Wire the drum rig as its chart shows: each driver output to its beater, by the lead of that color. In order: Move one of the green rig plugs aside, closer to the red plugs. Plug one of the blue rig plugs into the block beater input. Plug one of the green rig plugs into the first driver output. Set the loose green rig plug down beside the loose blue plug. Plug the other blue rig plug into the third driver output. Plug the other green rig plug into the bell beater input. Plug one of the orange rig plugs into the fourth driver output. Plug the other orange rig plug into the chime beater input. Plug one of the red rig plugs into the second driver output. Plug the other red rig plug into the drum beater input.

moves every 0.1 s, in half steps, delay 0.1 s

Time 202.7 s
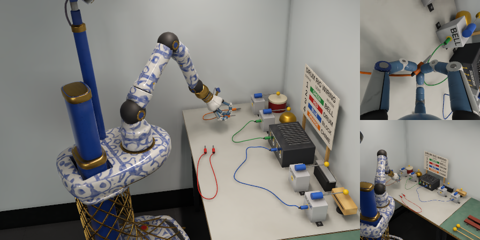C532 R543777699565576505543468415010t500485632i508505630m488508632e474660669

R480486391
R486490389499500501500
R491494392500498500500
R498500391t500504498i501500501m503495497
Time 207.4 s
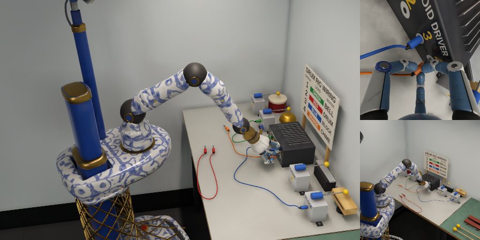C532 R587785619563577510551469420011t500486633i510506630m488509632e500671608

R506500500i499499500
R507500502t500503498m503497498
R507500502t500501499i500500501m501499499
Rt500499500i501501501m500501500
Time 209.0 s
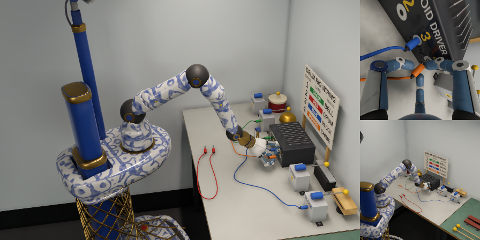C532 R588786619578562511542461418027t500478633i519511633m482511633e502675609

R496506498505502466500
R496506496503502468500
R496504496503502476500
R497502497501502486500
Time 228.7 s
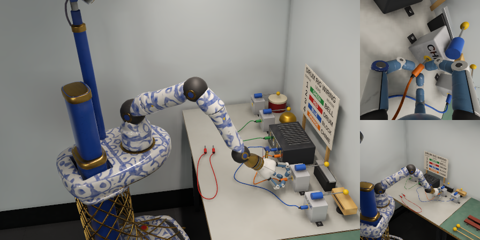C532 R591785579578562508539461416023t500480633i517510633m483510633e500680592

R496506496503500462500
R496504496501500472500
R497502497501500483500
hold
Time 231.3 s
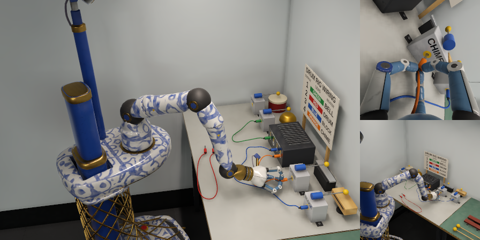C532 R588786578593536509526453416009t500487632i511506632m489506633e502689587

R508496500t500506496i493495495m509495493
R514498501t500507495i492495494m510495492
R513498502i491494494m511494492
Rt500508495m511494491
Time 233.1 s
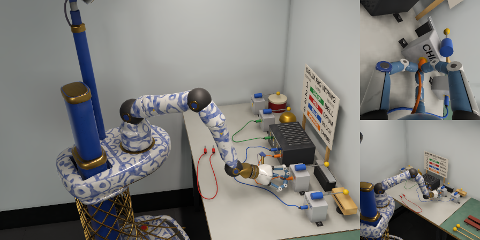C532 R594785579593536509526453416009t500487631i510506631m488505632e503690589

Rt500515491i483491487m519491485
R525502504t500516490i482490485m520490483
Ri481490485
R524502503m521490483
R515500502
R506500500
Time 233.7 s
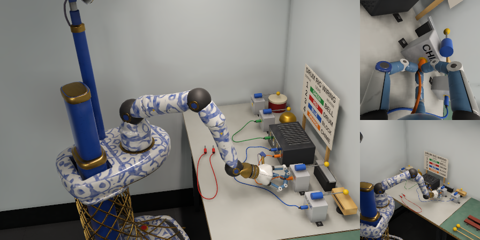C532 R594785579593536509526453416009t500487631i510506631m488505632e503690589

R501500499
R500502500t500512493i486492489m516492488
R500502500t500504497i495497496m506497496
Rt500499499i500500499m500500499
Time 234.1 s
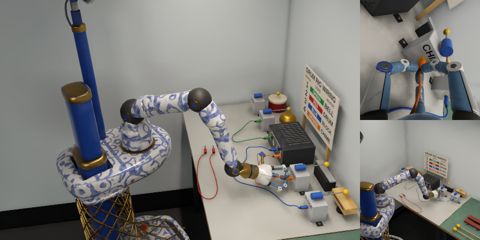C532 R593784579593536509526453416009t500488632i510506632m489506633e503689588

Rt500498499i501500499m499500499
Rt500497500i502501500m498501500
Rt500498500
R499498499t500498500i502501500m497501500
R496494498499500501500t500494500i506504500m493504500
R492488500500500506500t500494501i506504501m494504500
R484474501499500514500t500495501i506503501
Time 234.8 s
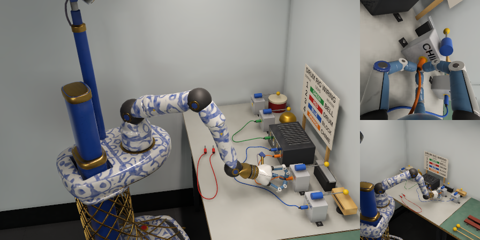C532 R593784578593536509526453416016t500483631i513507631m485507632e502689588

R477462499498498521500i503502501
R470464503498490521500
R461474508498480515500e472456499
R451478523498470513500m500501500
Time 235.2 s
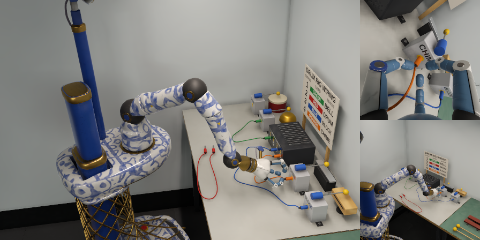C532 R588779579588547511534456417027t500478632i518511632m481510632e498678590

R440482538498464513500
R434486546498462513500
R432490553498462510500
R433492558497462508500
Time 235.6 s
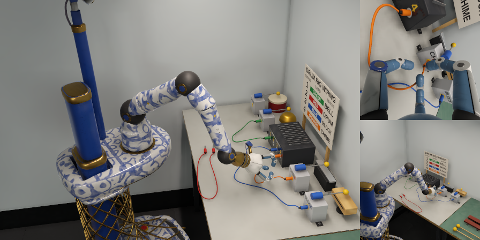C532 R576775586579555529556458429028t500478632i518511632m481511632e492670589

R433494560497460508500
R433496563497460508500
R432500565497460508500
R432500567497460508500
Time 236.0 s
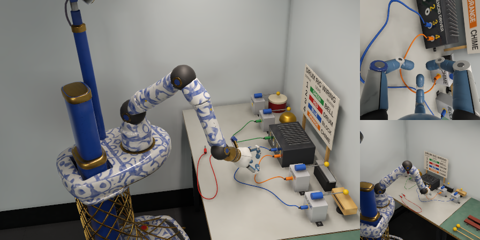C532 R562774599565560546575459448028t500478632i518511632m481511632e488665591

R432502567495460507500
R434504568494460508500
R434506568494460508500
R436508566494460505500
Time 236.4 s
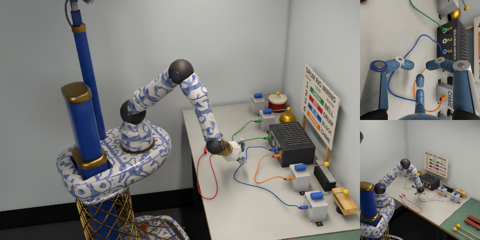C532 R547775613548566559588461472028t500478632i518511632m481511632e487661596

R439508566494460505500
R442510564493460504500
R445512561491460505500
R446516557491462505500
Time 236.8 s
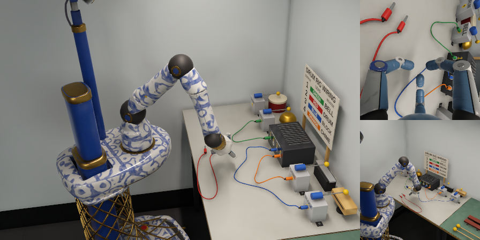C532 R534777627528570565593463499028t500478632i518511632m481511632e487659602

R453520553490462504500
R464522541490466504500
R476520527491474502500
R488516514493482501500
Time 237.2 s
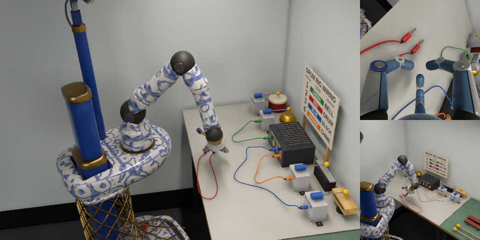C532 R523781638509576565591467526028t500478632i519511632m481511632e489659608

R495510507496488501500
hold
hold
hold
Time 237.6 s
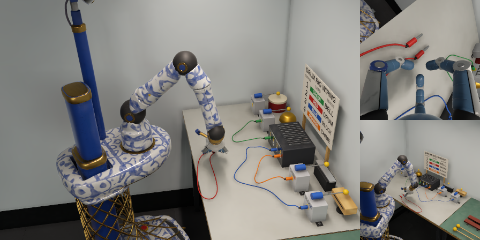C532 R522784640502578562588469536028t500478632i518511632m481511632e491660611

R496512517499498499500
R493524534497496500500
R491530541499496501500e518518505
R491528538500496500500
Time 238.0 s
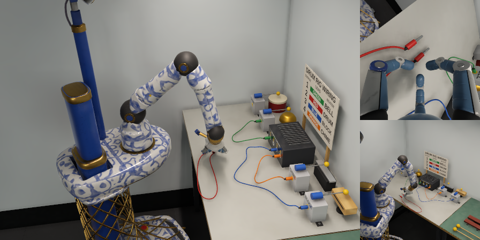C532 R521786642502578562587468537028t500478632i519511632m481511632e492661612

R494528527
R498530518500498500500
R500526508
R500518503
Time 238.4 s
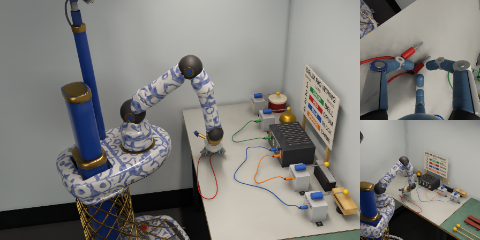C532 R520793650500579562587469539028t500478632i518511632m481511632e497666612

R499510499
R500510500m499499501
Rt500498501
Rm498497501
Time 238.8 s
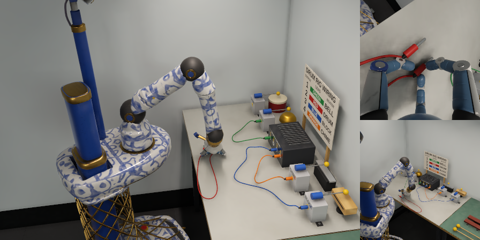C532 R520795650500579562587469539027t500480631i518511632m482513632e498667612

hold
Rt500497502
Rt500501501i498499500m500496501
R506508500t500504501i496497500m502496501
R508508500
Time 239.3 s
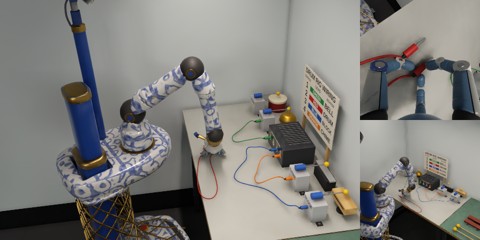C532 R520795650500579561587469539026t500479632i518511632m483512632e498667613

R508508503t500504500i496497500m503496500
Rt500504500i496498500m503497500
Rt500500499i498499499m500498500
Rt500502499i496498497m503497498
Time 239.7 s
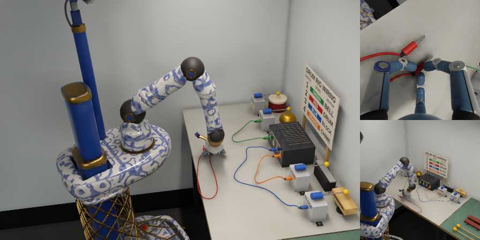C532 R521795650500579561587469539016t500484632i514508632m487509632e498667613

Rt500504498i494497496m505495497
hold
Rm504495497
R501504501
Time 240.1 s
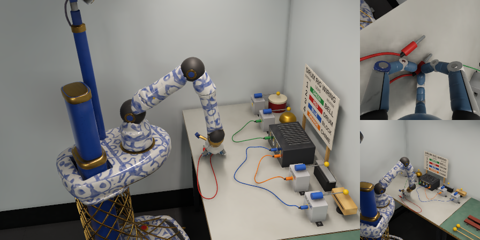C532 R521795650500579561587469539011t500485631i510506629m489509631e498668613

R500498500t500504498i498499500
R501488499
R502476496i501500501m503495497
R499466493t500503499i502501502m502495498
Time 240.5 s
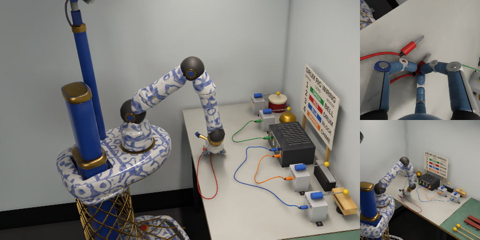C532 R521793650500579562587469539010t500485632i508505629m489509631e498667613

R499462493
R500464494t500503498m502495497
R502478496t500502499i500500499m501496498
R500492497i501500500
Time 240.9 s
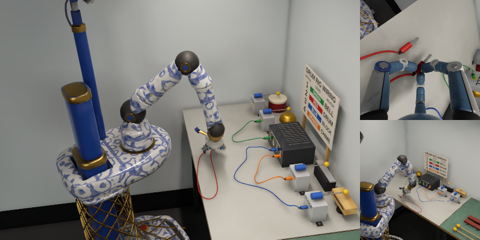C532 R521786648500579562586469539011t500485632i510506631m488509632e493661614

hold
hold
R503492500500512500500m502497498
R506486500500522500500
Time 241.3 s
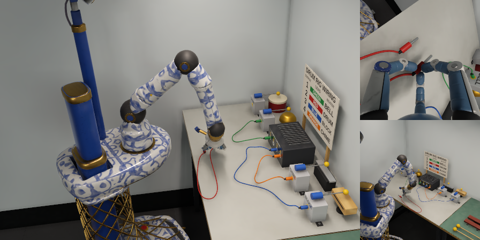C532 R521786648500579562586469539012t500485632i510506631m488508632e492660614

R509484498501530499500
R514486498503534500500
R519488497503538500500e484486485
R520492498500538500500e485486489
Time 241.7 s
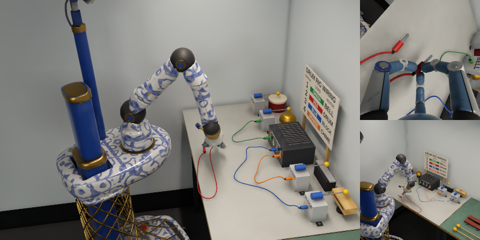C532 R523783648513578561593469521012t500485632i510506631m488508632e489657613

R519494497500538500500
R521494497500536500500
R524494497501536499500
R524496497499538499500
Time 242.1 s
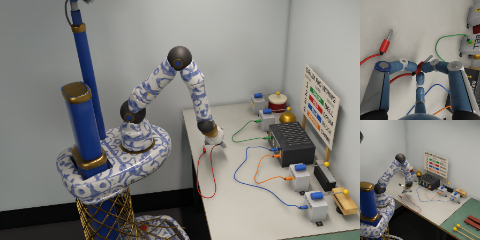C532 R529781647531577555595469491012t500485632i510506631m488508632e486655612

R527496497499538499500i499500500
R530496497499538499500
R531498496501538499500t500502498i499500499m503497497
R534498496501538499500t500503498i498499499m504497497
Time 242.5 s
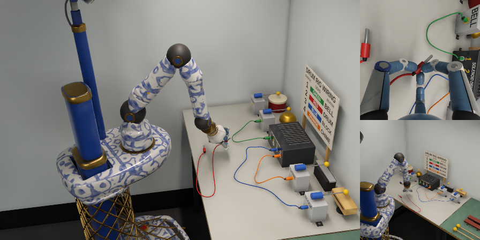C532 R535780646545577545588468466011t500485632i510506631m488508632e485654615

R538500495499536499500
R543500496499538499500t500504498i498498499m505496496
R548500497499538499500i497498498
R556502493499538496500m505495496
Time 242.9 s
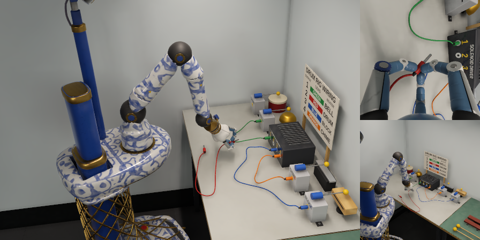C532 R543780645554577534578469446010t500485632i509505630m488509632e486654622

R567506493499538496500t500504497i498499499
R578510494499538496500i499500500
R580512495499534496500
R572514497499532496500
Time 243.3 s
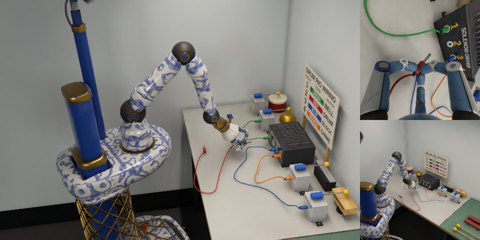C532 R559782643564575516558468425009t500485632i508504629m489509632e490657630

R552512498500524497500
R531508502500516497500t500505497i498499499m506494496
R514504501499510499500t500504498i499499500m505495497
R507502499t500504499i500500501m504496498
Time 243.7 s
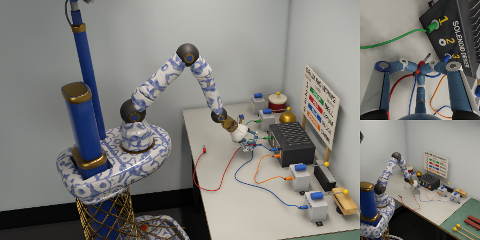C532 R568784643566575507545468417009t500485632i508504629m489509632e494663638

hold
hold
R500500500i501501501m502496498
Rt500503498
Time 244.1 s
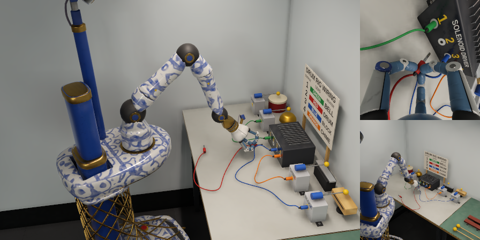C532 R569784643566575505544467416009t500486633i508504629m489509633e494663640

hold
Rt500502499i501501502m501496499
Rm501497499
Ri501501501
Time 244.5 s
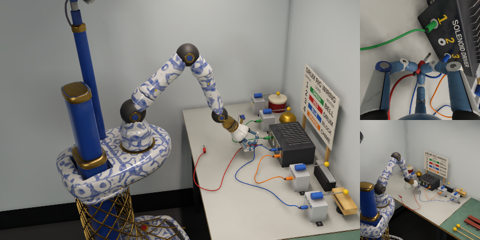C532 R569784643566575505544467416010t500486633i509505631m489509633e494663640

R503498500499502499500m501497499
R518492508500504497500i501500501
R535488514500508494500
R540486515500510494500
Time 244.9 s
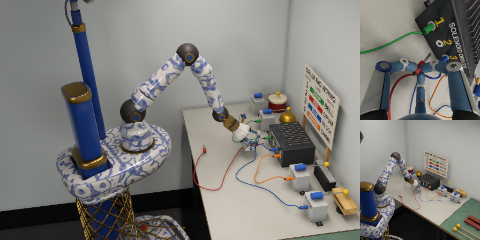C532 R572783644568574504542466416011t500486633i510506632m488509633e494664641

R538488515499508496500
R526490508
R515494505500502497500
R506496503500502497500
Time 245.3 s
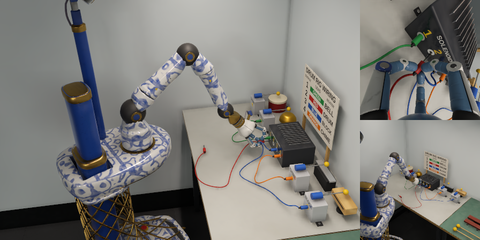C532 R578781646569572501537465414011t500486633i510506632m488509633e494666646

hold
hold
hold
R506514492500496503500
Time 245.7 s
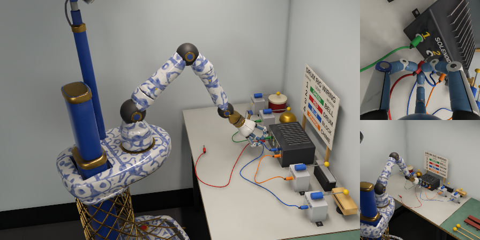C532 R579781646570571500536465413011t500486633i510506632m488509633e494666647

R512528486500492503500
R513522488
R510508496
R510502499
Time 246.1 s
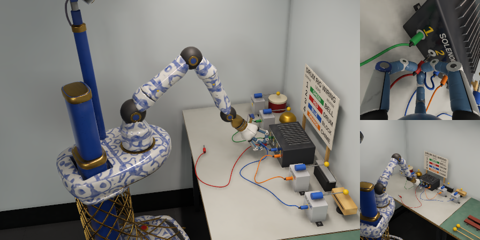C532 R581785644569572502539465415011t500485633i510506632m488509633e497669643

R511504498
R511502498
R510498502
hold
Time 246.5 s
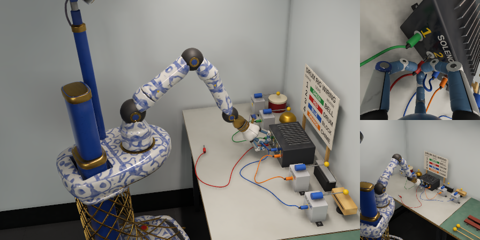C532 R583785644569572502539465415011t500485633i510506632m488508634e498670643

hold
hold
R506500500
R511500501t500502499m501498499
Rt500500499i502501500m500499499
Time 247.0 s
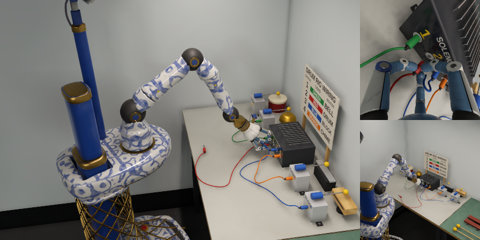C532 R584785644569572502539465415011t500485633i510506632m488508634e498670643

R506500500t500498500i504503501m498500499
Rt500497499i505503500m497501499
Rt500497500
Rm498501500
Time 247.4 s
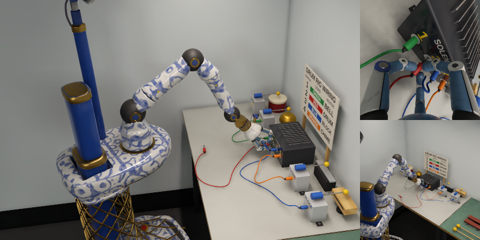C532 R585785644569572502539465415016t500484633i513508633m486508633e499671643

R500502500t500498500i503502500m498501500
R499504499501498486500t500498500m498501500
R499506499501496472500t500498500m498501500
R499506499503494465500t500497500i503502500m497502500
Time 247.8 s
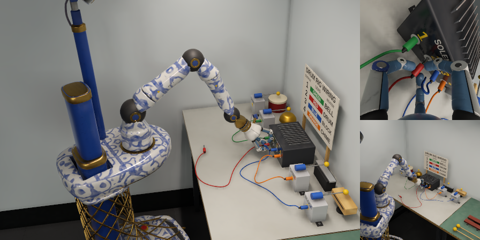C532 R585785644572570503538464415022t500481632i516509632m484509632e499671643

R499506499503494462500e522540510
R499506499503494462500
R497508500502494463500
R499506499501496472500
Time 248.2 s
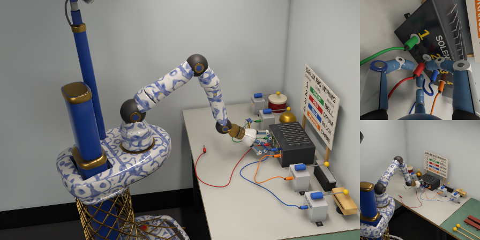C532 R585786644587549507531457416028t500478633i519511632m481511632e504679644

R499502499501498483500
R499500499
hold
R500500500501500499500
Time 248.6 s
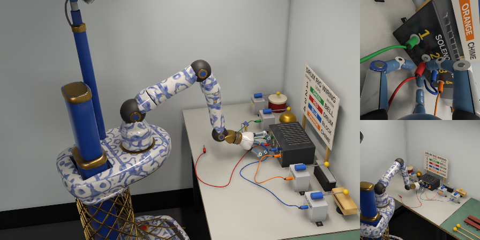C532 R585787644592537509527453416028t500478633i519511632m481511632e506685645

hold
hold
R496498498
R493498498t500501500i499499500m501499500
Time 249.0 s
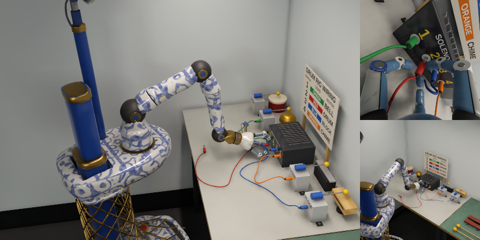C532 R585787644593536509527454416028t500478633i519511632m481511632e507685645

R487500498t500503499i498498499m503498499
R482502498t500501500i499499500m501499500
Rt500502499i498499499m502499499
R494500500t500500501i500500501m500500501
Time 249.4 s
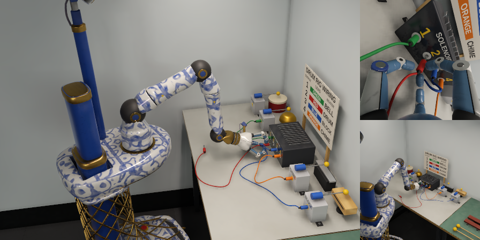C532 R582787644593536509527454416024t500480632i518510632m483510632e506685645

hold
Rt500504501i496498501m504498501
Rt500505500
Rt500505500i495498500m505497500
Rt500504500i495497500m505497500
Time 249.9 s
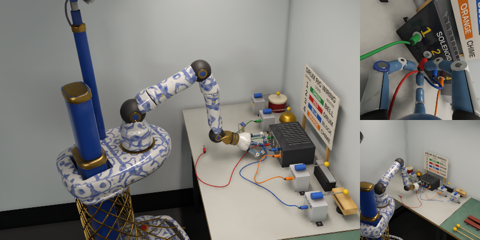C532 R582787644593536509527454416018t500483633i515509633m485508633e506685645

Rt500504500i495497500
Rt500502499i497498498m503498498
Rt500504497i494496496m506497496
Rt500504497
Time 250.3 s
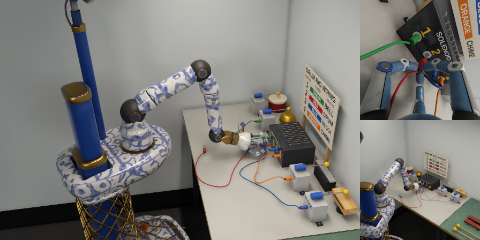C532 R582787644593536509527454416011t500487633i512508634m489506633e506685645

R501498499
R503496500
R503494500
R503494500
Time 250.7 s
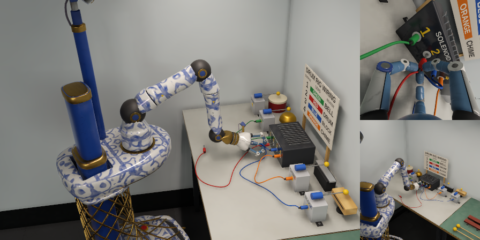C532 R582786644593536509527454416010t500487632i512507633m490506632e506684645

R508496500
R514498501
R515498502
hold
